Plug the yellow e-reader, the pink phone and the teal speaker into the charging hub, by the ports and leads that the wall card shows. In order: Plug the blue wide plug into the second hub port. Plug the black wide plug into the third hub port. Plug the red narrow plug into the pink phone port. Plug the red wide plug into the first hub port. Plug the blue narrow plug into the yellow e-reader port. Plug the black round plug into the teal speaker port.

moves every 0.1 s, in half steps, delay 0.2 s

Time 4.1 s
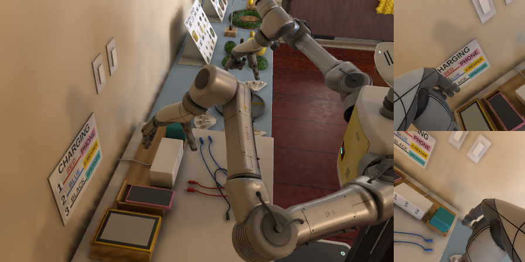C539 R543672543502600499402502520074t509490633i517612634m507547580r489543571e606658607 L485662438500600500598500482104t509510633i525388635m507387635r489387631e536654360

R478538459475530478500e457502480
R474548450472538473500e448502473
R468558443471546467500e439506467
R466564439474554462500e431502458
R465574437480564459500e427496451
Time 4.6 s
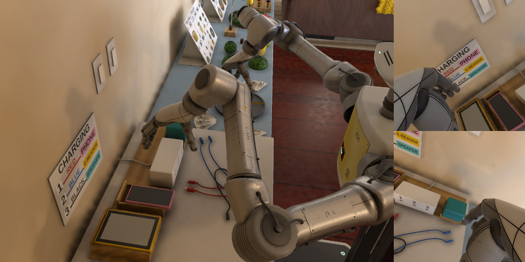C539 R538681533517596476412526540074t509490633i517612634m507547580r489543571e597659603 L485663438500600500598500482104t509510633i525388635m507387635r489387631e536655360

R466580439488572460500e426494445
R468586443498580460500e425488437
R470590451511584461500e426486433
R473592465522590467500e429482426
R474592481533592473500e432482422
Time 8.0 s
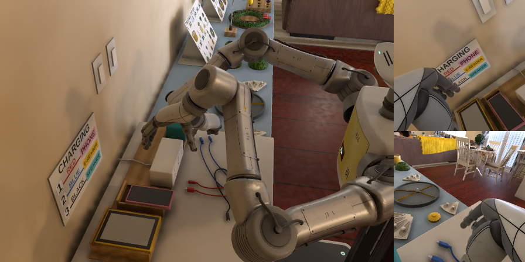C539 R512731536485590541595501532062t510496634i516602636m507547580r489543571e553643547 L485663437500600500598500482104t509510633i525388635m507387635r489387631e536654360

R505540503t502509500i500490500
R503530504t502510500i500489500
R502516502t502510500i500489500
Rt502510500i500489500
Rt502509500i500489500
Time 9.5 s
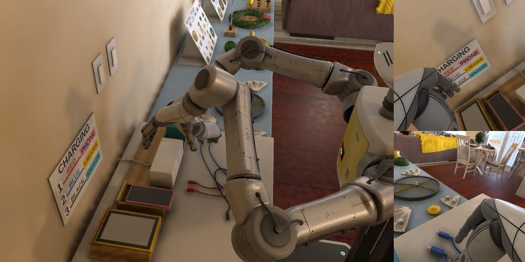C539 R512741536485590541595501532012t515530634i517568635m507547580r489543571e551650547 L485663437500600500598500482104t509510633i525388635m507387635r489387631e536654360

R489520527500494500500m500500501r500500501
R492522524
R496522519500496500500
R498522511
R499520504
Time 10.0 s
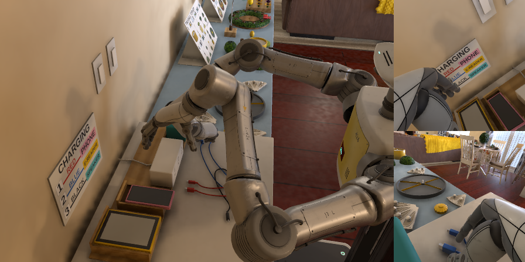C539 R509745542484590541594501535011t515531634i516569635m507547580r489543572e551653548 L485663438500600500598500482104t509510633i525388635m507387635r489387631e536654360

R500514502
hold
hold
R502500502t501505500
Rt504520497
hold
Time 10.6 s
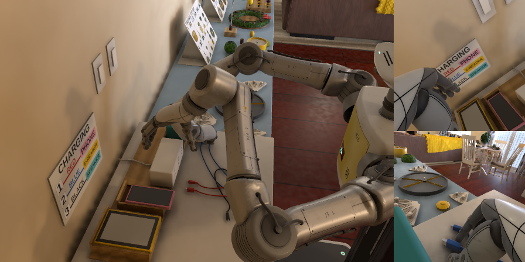C539 R508749543484590540593501536011t515531634i516569635m507547580r489543572e550656548 L485663437500600500598500482104t509510633i525388635m507387635r489387631e536654360

hold
Rt501506499
Rt501506498i500499500
Rt501508498i500498500
Rt501507498
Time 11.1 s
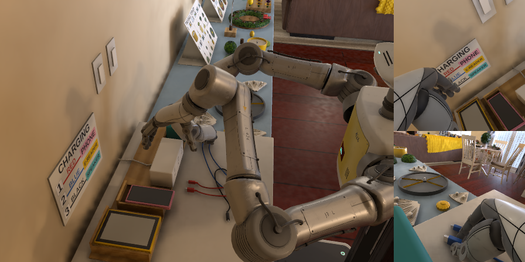C539 R508749543484590540593500536000t518549632i516571635m507547580r489543572e550656548 L485663437500600500598500482104t509510633i525388635m507387635r489387631e536654360

Rt501505499i501496500
Ri501495499
hold
hold
Rt499503499i501488497m500500499r500500499
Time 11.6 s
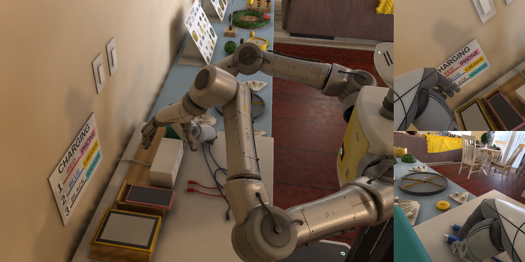C539 R508749543484590540593500536000t519551632i516572636m507547580r489543572e550656548 L485663437500600500598500482104t509510633i525388635m507387635r489387631e536654360

Rt501513494i503478493m500500496r500500497
Rt502522489i505470489r500500497
Rt503524488i505473490m500500496r500500497
Rt503524488m500500497r500500497
Rt503524488m500500497r500500497
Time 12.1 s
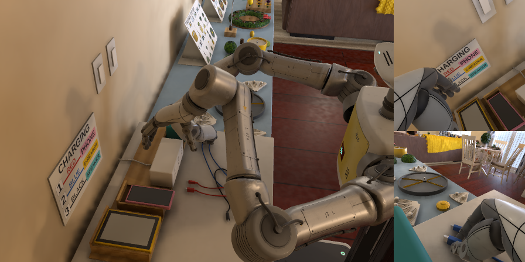C539 R508749543484590540593500536000t518550633i516569635m507547577r489543569e550656548 L485663438500600500598500482104t509510633i525388635m507387635r489387631e536654360

R499496506t503523488m500500497r500500497 L505506503
R495494517t503523488m500500497r500501497 L508520509
R492492530t503523488m500500497r500501497 L511538514502502498500
R486492542t503523488m500500497r500501497 L514552518
R487482539500500502500t503523488m500500497 L516566517
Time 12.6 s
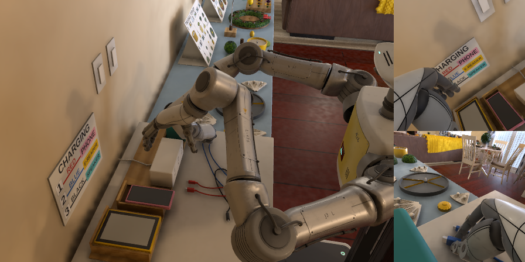C539 R507748545484590540593500536000t519550633i519569636m507547572r489544564e550656548 L486666438500600500598500482104t509510633i525388635m507387635r489387631e536656359

R496466521498500502500t503523488m500501498r500501498 L518578517
R503456504498494509500 L519582515502502498500
R504460497495488515500 L519578515
R505468495490484522500 L515568515
R507470493487480525500 L513562516
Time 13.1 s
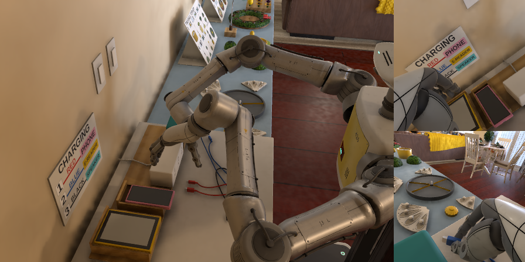C539 R505742550480590539592505538000t519550633i519569636m507548568r489545561e552651553 L489684443502600501598498481104t509510633i525388635m507387635r489387631e535666358

R508470486485478527500e532448537 L511552512
R506470478483478528500e533452534 L510544508502502498500
R504474471481478526500 L507530505
R504478467481476526500
R504480460479476527500
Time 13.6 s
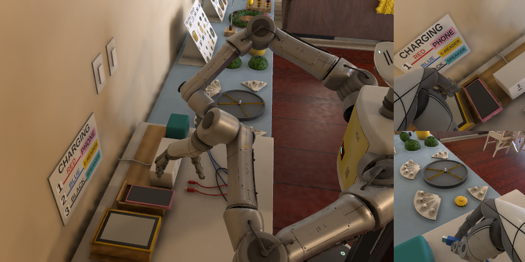C539 R505734546453586522580531552000t519550632i519569636m507548568r489546561e561637562 L492698446503600502598497480104t509510633i525388635m507387635r489387631e536675358

R505482454478476525500
R505484450476476523500
R504486446476476523500t506523488m500501499r500501500
R503490442474476521500
R501490441474476521500
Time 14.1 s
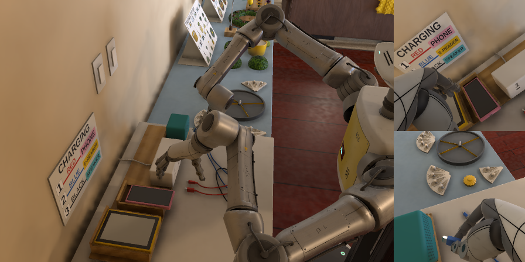C539 R505729534433574494558557558000t519550632i519569636m507548568r489546561e569631570 L492699446503600502598497480104t509510633i525388635m507387635r489387631e536676358

R499490443473476519500t506523488e514506522
R498490445473476519500t507524488
R498492445471476520500t507524488
R498498447471476518500t507524488
R497506452471476516500t507524487
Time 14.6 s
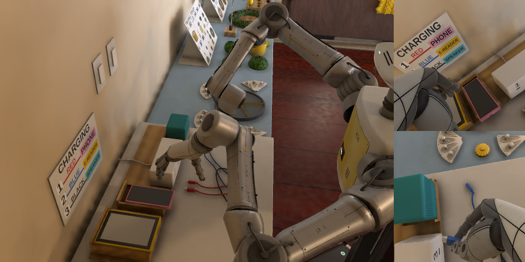C539 R504726518425556465534578553000t519550633i519569636m507549567r489546561e573631576 L492699446503600502598497480104t509510633i525388635m507387635r489387631e536676358

R495508456468476514500t507524487
R494512460468476512500t508524487
R493514467468476512500t508523487e507548527
R495518474469476510500t508523487
R496518480471478510500t508523488
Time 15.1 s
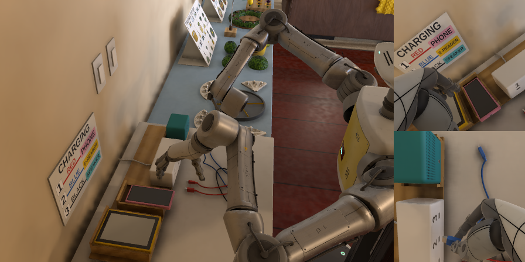C539 R503727505430534437514593534000t519551632i519570636m507549567r489546561e575640583 L492699446503600502598497480104t509510633i525388635m507387635r489387631e536676358

R492522489477482507500t508523488
R491528494483488505500t508523488
R487536498489492504500t509523488
R490542500493496503500t509523488
R492536502t509523488
